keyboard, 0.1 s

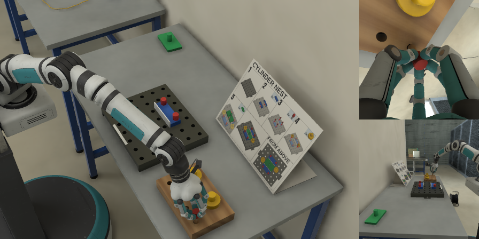R 48 1275 841, 31 93 -21, 9 -25 -96, 19, tips 0 -16 146, 16 -5 146, 11 16 146, -10 14 146, -17 -5 147. Base. Camera 1372, 0 71 70, 100 0 0

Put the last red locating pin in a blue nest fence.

> a9 r6 w16 q1 x15
